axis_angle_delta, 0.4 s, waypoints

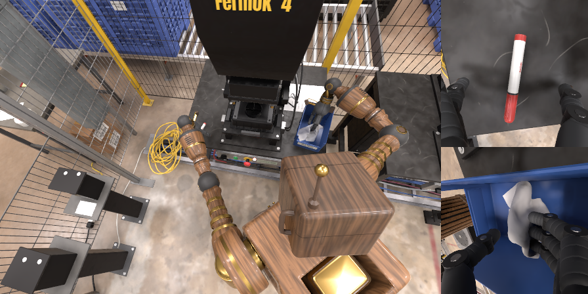R 385 -498 85, -25 43 -86, 50 -71 -50, 40, tips 0 -30 145, 23 28 146, 0 28 147, -23 28 147. L 776 39 29, 18 -25 -95, -84 -54 -2, 126, tips 0 74 145, 23 -101 131, 0 -73 147, -23 -102 129. Camera 102 169 1161, 40 -14 -90, -54 -83 -11

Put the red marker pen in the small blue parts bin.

right position: 0.0 0.0 0.0; gripper: 4.1; thumb: 0.0 0.0 0.0; index: 0.0 -0.1 0.0; middle: 0.0 0.0 0.0; ring: 0.0 0.0 0.0
left position: 0.0 0.0 0.0; gripper: 9.6; thumb: 0.0 -1.6 -0.1; index: 0.0 -0.2 -0.2; middle: 0.0 2.0 -0.1; ring: 0.0 0.0 0.0
